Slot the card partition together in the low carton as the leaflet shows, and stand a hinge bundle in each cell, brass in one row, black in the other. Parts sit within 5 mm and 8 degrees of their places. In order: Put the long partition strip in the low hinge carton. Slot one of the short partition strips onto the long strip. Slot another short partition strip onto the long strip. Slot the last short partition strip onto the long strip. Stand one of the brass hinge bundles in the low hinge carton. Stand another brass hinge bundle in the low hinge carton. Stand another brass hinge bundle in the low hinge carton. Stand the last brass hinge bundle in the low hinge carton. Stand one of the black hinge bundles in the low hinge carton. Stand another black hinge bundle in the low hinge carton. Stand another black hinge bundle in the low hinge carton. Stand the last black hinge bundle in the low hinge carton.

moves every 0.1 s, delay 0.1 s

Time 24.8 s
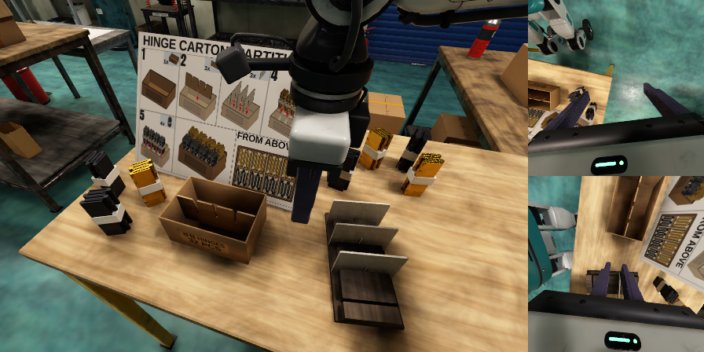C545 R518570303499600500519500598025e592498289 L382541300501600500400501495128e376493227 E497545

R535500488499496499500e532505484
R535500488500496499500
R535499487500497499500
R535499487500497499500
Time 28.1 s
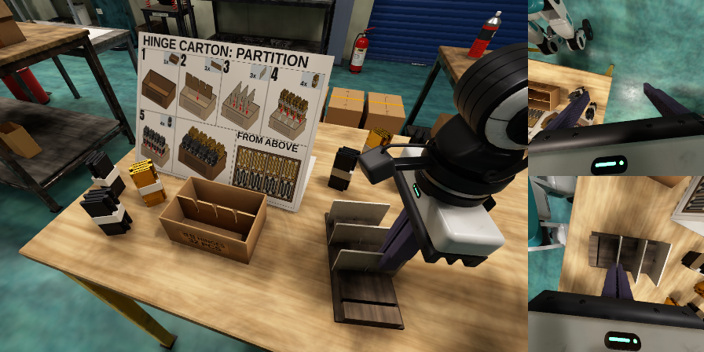C545 R547587292500600500511500599002e620514274 L382541300500600500400500495128e376493227 E497545

R500476500
R500472500
R499470499e497486495
R498470499499499500500e495485496
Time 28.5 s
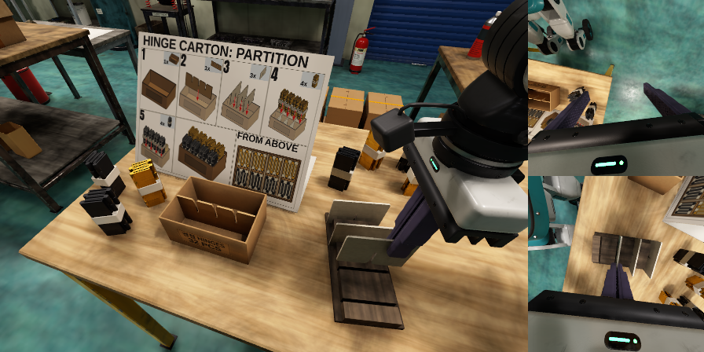C545 R547577293500600500511500599002e620510273 L382541300500600500400500495128e376493227 E497545

R492472503500495500500
R484477507500490500500
R478486510500486499500
R475494512500483500500
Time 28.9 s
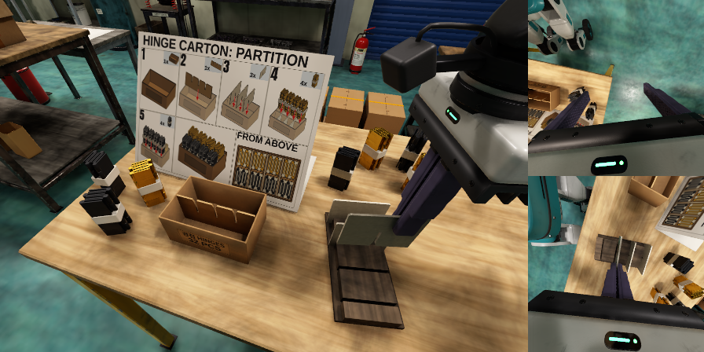C545 R543564294500600500503500600002e616504274 L382541300500600500400500495128e376493228 E497545

R473498513500483500500
R472499513500483500500
R472499512500483501500
R473499512500483501500e477496515
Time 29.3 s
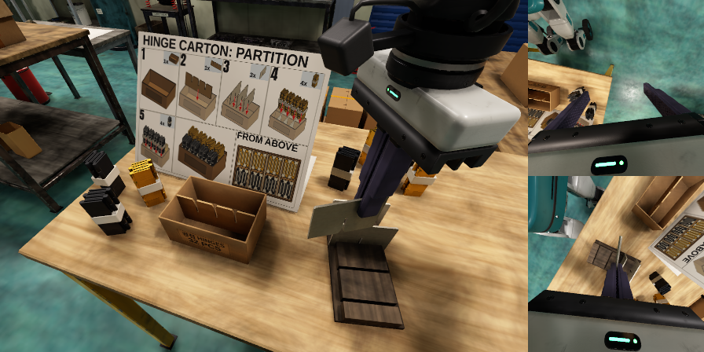C545 R531563299501600499477501597002e604501283 L382541300500600500400500495128e376493227 E497545

R473500512501483501500e475496514
R472501512501482501500e474499514
R472502513500482500500
R472501513500483500500
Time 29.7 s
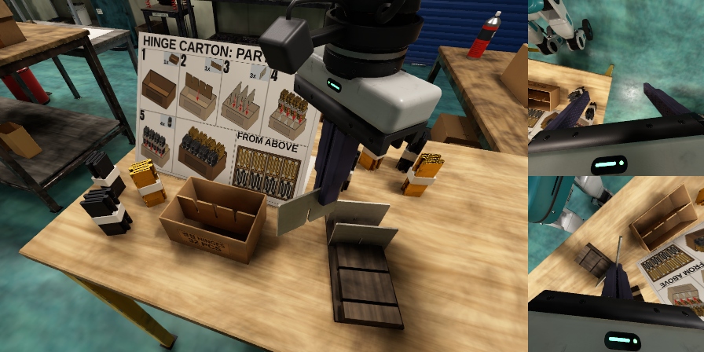C545 R519563304501600499452501588002e593500290 L382541300500600500400500494128e376493227 E497545

R472502512501483501500
R472502513501483501500
R472501513500483500500
R472500512500483500500
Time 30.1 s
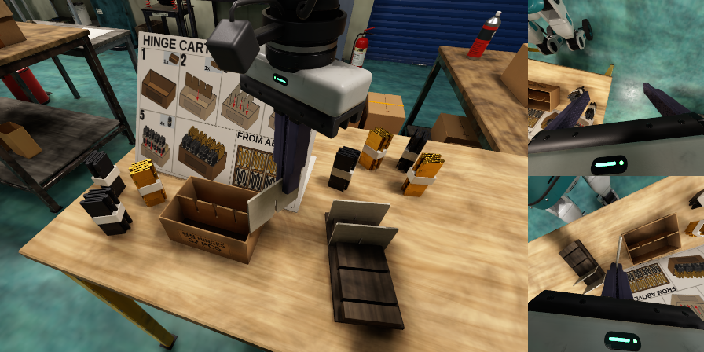C545 R507563310501600500431501572002e581502296 L382541300500600500400500495128e376493227 E497545

R473500512501483501500
R474500513501483501500
R473500513500483500500
R472500513501483500500
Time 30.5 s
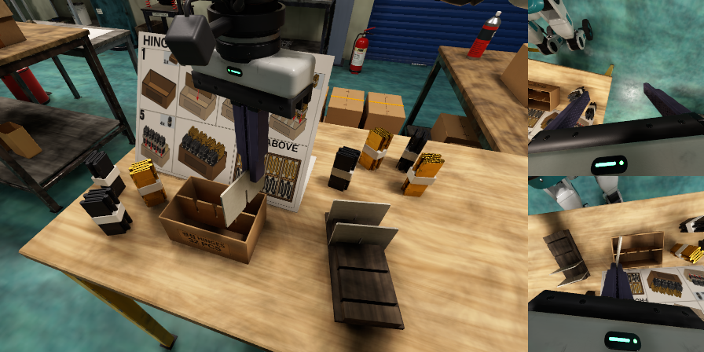C545 R495563315501600499414501551002e568504299 L382541300500600500400500495128e376493228 E497545

R473502512501486501500
R475506510501490501500
R482511508
R489515505
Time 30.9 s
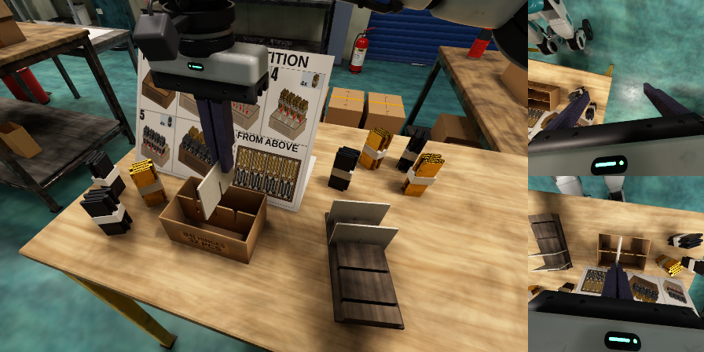C545 R484565320501600500405501532002e555507300 L382541300500600500400500495128e376493227 E497545

R495514503500500500500e495504501
R498510501
R499505500
R500502500
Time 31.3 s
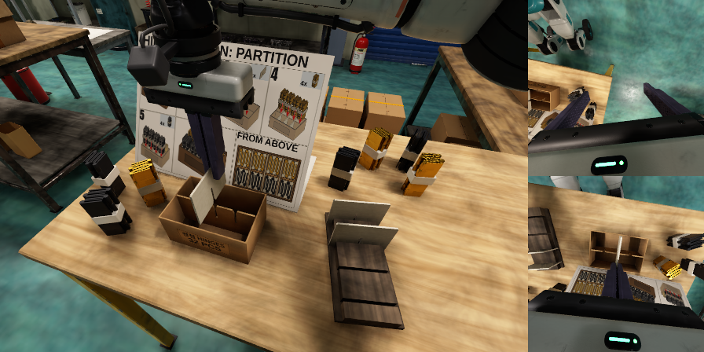C545 R480570322501600500405501531002e552509301 L382541300500600500400500495128e376493227 E497545

hold
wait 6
R500501500
R500502501
R501503501
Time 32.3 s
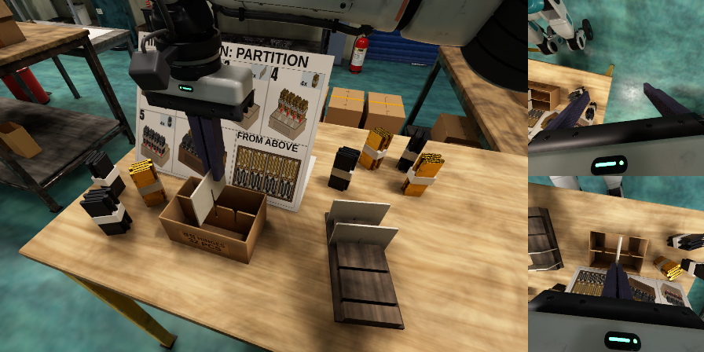C545 R480571322501600500405501531002e552509301 L382541300500600500400500495128e376493227 E497545

R500503501
hold
R500501500500499500500
hold
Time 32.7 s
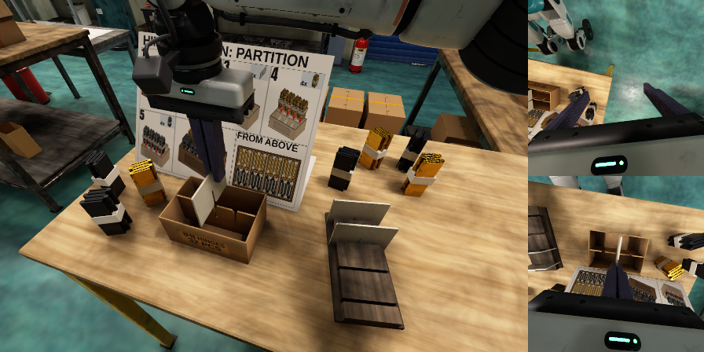C545 R480572322501600500405501531002e552510301 L382541300500600500400500495128e376493227 E497545

hold
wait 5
R499501500
R499502500
R500503500
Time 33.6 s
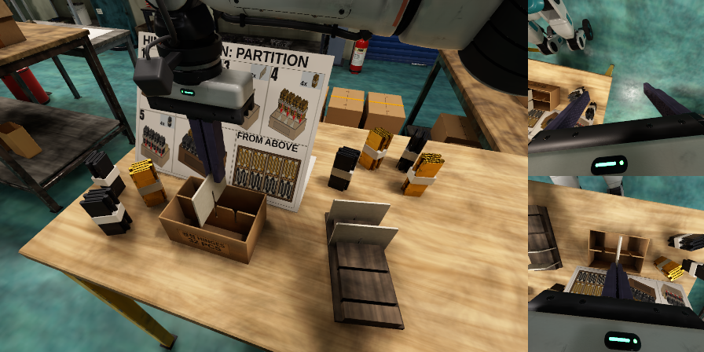C545 R480572322501600500405501530002e552510301 L382541300500600500400500495128e376493227 E497545

R500504500
R500505500
R500506500
R500506500
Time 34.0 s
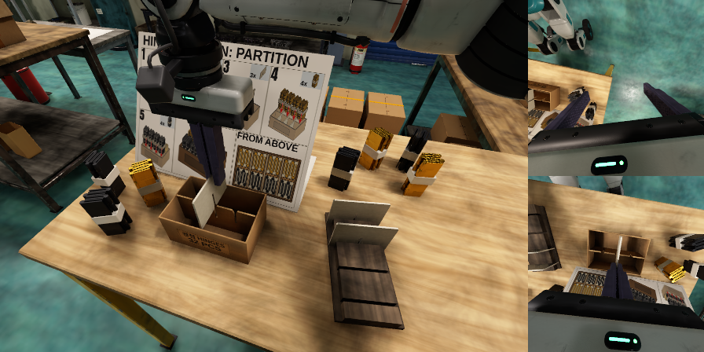C545 R480574322501600500405501530002e552511301 L382541300500600500400500495128e376493227 E497545

R500507500
R500507500
R500507500
R500506500
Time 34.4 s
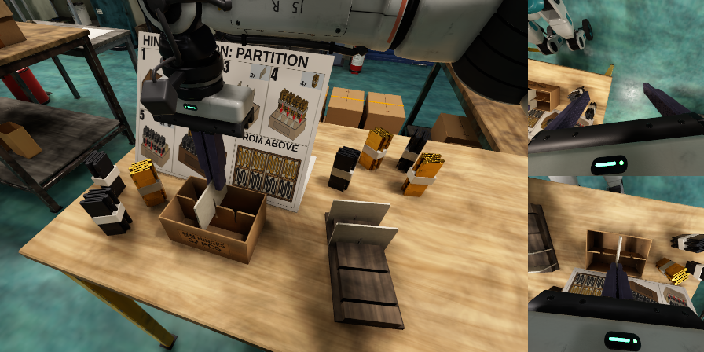C545 R480578322501600500405501531002e552512302 L382541300500600500400500495128e376493227 E497545

R500504501
R500503500
R500503500
hold
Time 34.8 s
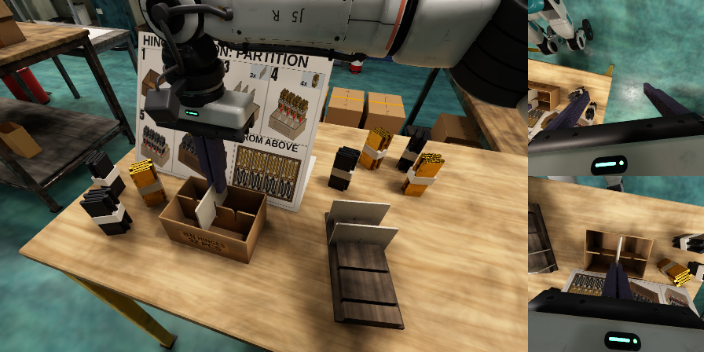C545 R480579322501600500405501531002e552513302 L382541300500600500400500495128e376493227 E497545

hold
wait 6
R500501500
R500502500
R500504500
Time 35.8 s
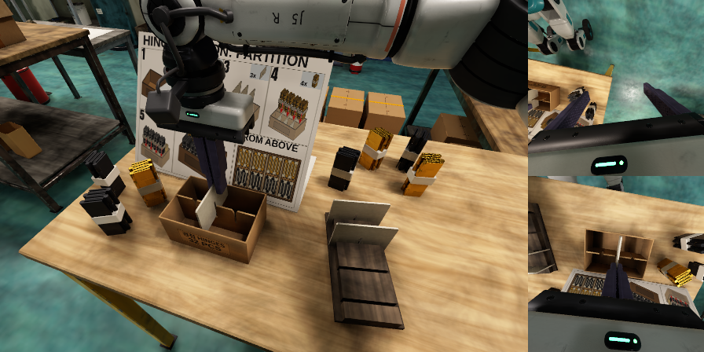C545 R480580322501600500405501531002e552513302 L382541300500600500400500495128e376493227 E497545

R500505500
R500507500
R500508500
R500508500
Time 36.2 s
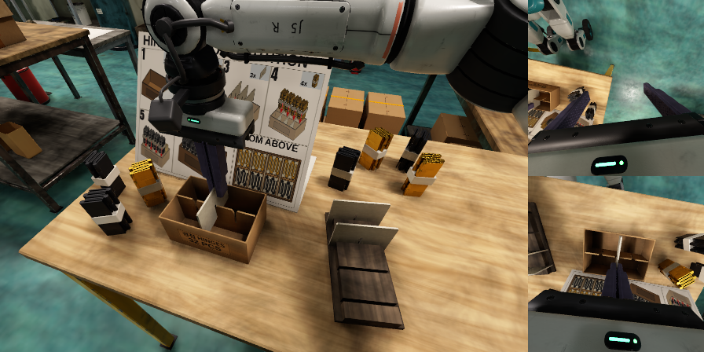C545 R480582322501600500405501531002e552514303 L382541300500600500400500495128e376493227 E497545

R500508500
R500508501
R500508501
R500509501
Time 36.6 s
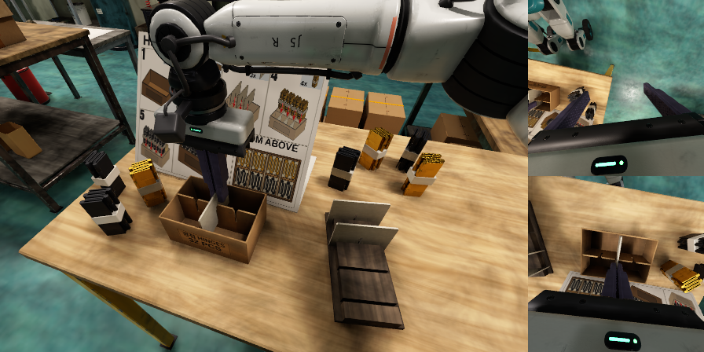C545 R480586323501600500405501531002e552516303 L382541300500600500400500495128e376493227 E497545

R500509500
R500507500
R500506500
R501505499
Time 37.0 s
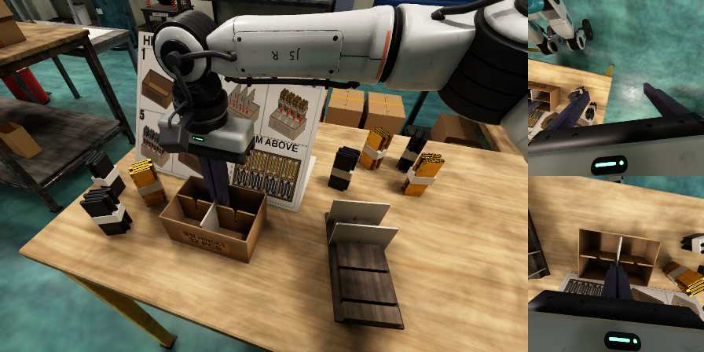C545 R480589323501600500405501530002e553518304 L382541300500600500400500495128e376493227 E497545

R501503499
R500501500
hold
hold
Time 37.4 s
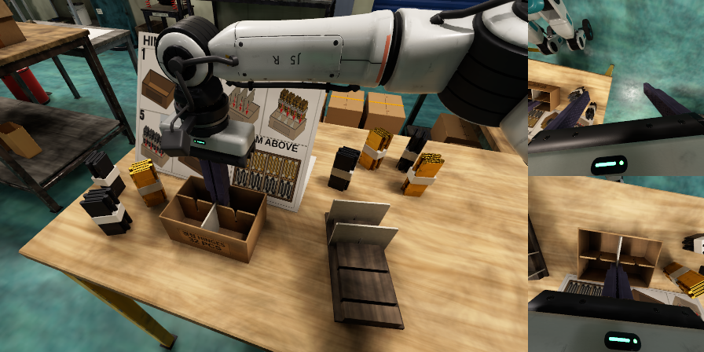C545 R480590323501600500405501531002e553519304 L382541300500600500400500495128e376493227 E497545

hold
hold
hold
hold
hold
R500501500500500500514
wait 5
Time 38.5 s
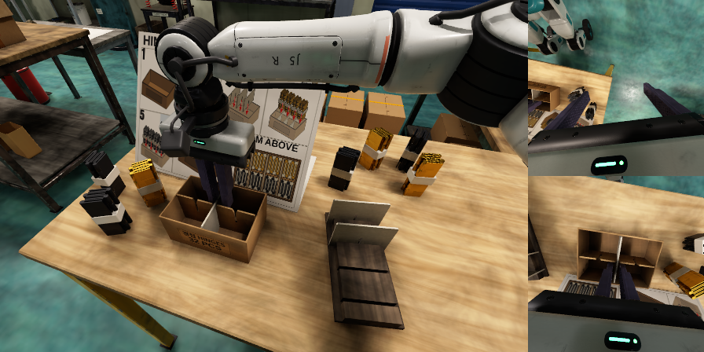C545 R480590322501600500405501531016e553519304 L382541300500600500400500495128e376493227 E497545

hold
hold
R500495500
R500490500
R500485500
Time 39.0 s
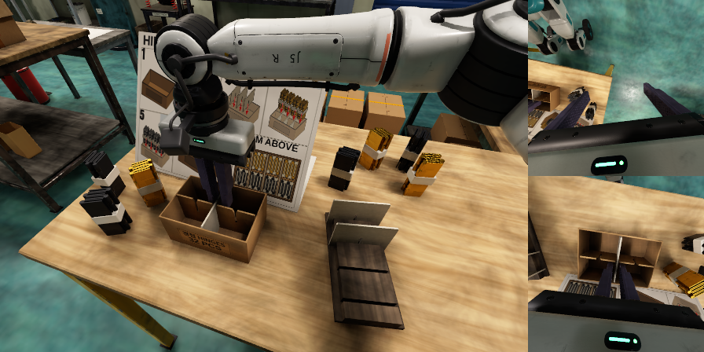C545 R480589322501600500405501531016e553518304 L382541300500600500400500495128e376493227 E497545

R500481500
R500476500
R502472500500501500503
R508473498500507500500
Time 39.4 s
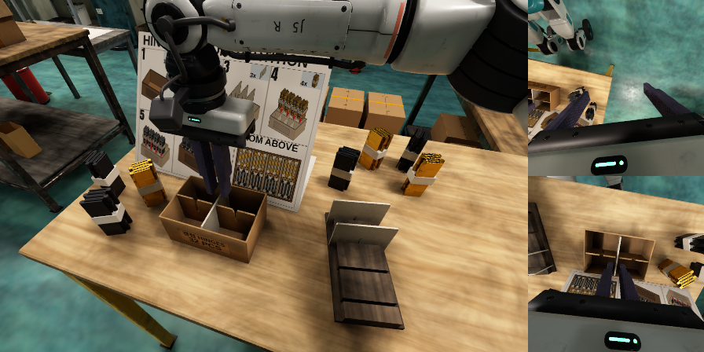C545 R480580322500600500405500531016e553514303 L382541300500600500400500495128e376493227 E497545

R515476496500513500508
R522484495500516500500e522485496
R527492493500517500500
R529497492500517500500
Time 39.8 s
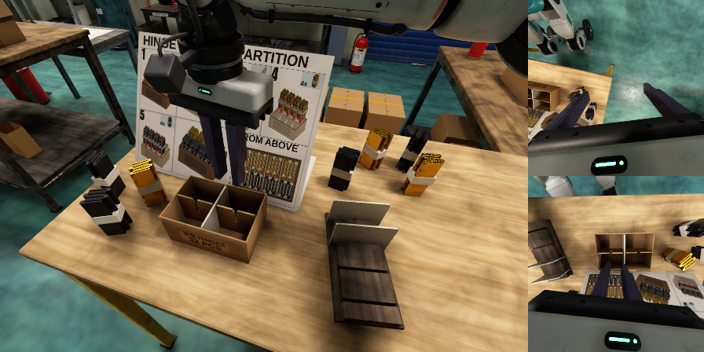C545 R488571321500600500413500549024e559508301 L382541300500600500400500495128e376493227 E497545

R529500491499518500500
R529500492499518500500
R529500492500517499503
R530499492500517499500
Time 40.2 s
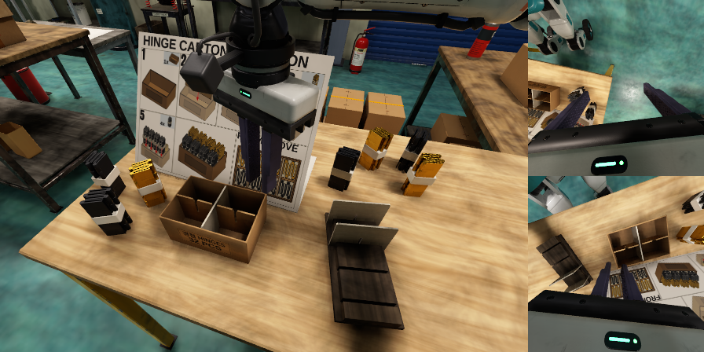C545 R501570317500600500429500570024e573506299 L382541300501600500400500495128e376493227 E497545

R530499492499517500500
R530500493499517500500
R530500493499517499500e526496488
R529499493499518499500e526496487
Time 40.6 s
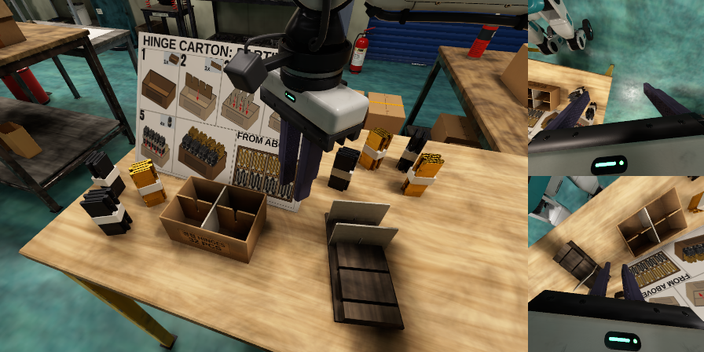C545 R514570314500600500450500586027e586505295 L382541300500600500400500495128e376493227 E497545

R529499493500518500500e526498486
R530500492500517500500
R531500492500517500500
R531501492499517499500
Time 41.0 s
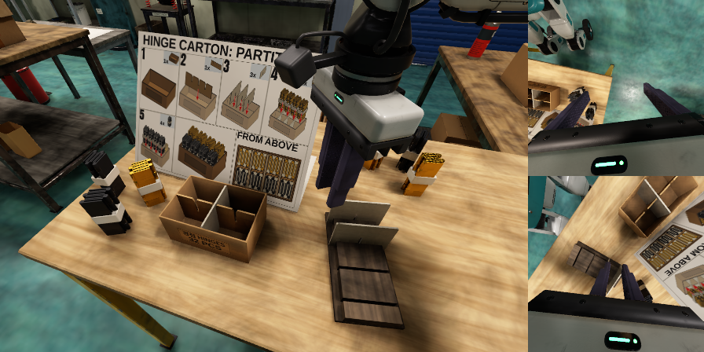C545 R527570310500600500475500597027e598504289 L382541300500600500400500495128e376493227 E497545

R531501493499517499500
R530501493500517499500
R529503492500517500500
R526510492500512500500e521507483
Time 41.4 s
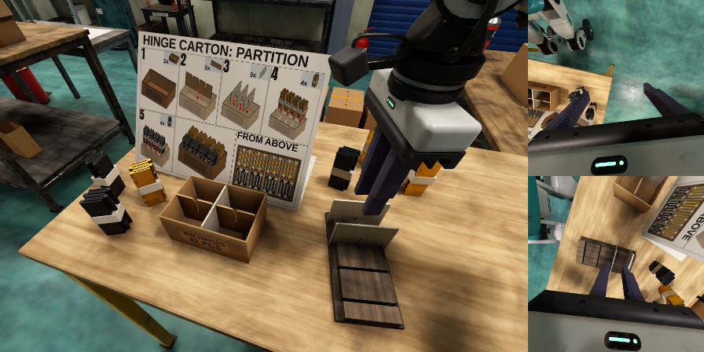C545 R540570307500600500501500600027e609506281 L382541300501600500400501495128e376493227 E497545

R521518494499507499500e516508488
R512525496
R504528499500501500500
R500525500
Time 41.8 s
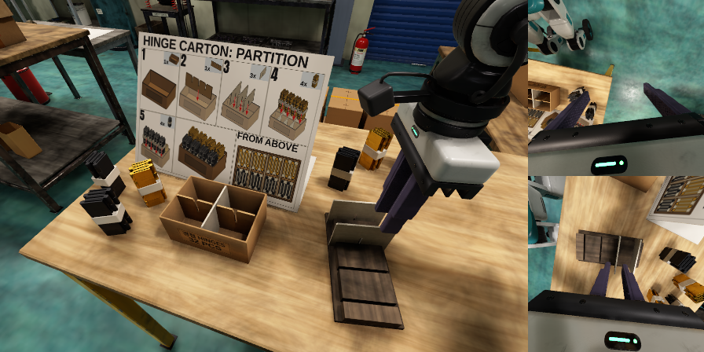C545 R548579305500600499511501599027e617510276 L382541300500600500400500495128e376493227 E497545

R500521500
R500516500
R500511501
R500506500
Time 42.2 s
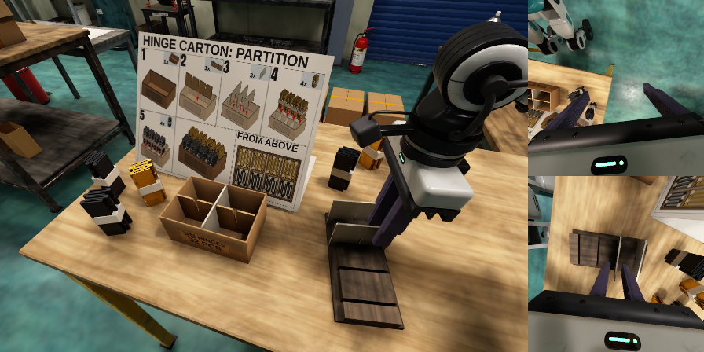C545 R548588305500600500511500599027e618514277 L382541300500600500400500495128e376493227 E497545

hold
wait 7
R500500500500500500473
hold
hold
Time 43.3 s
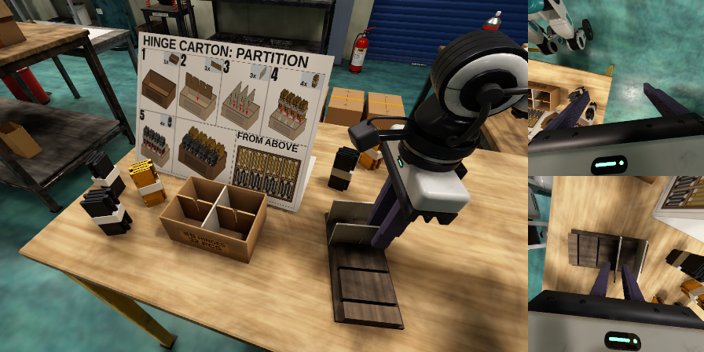C545 R548589305500600500511500599027e618515278 L382541300500600500400500495128e376493227 E497545

hold
hold
hold
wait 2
R500495500
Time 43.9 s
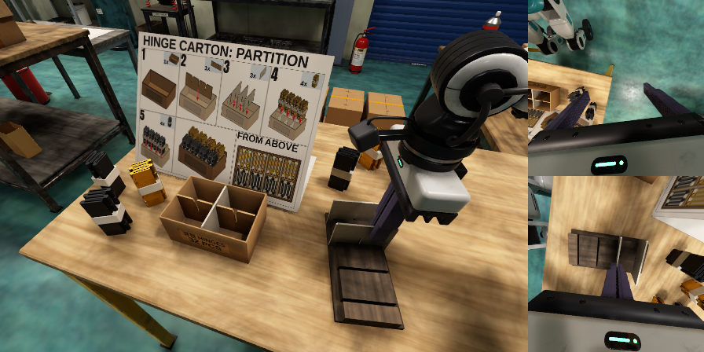C545 R548589305500600500511500599002e618515278 L382541300500600500400500495128e376493227 E497545

R500490500
R500484501
R500479501
R500474500e498488496
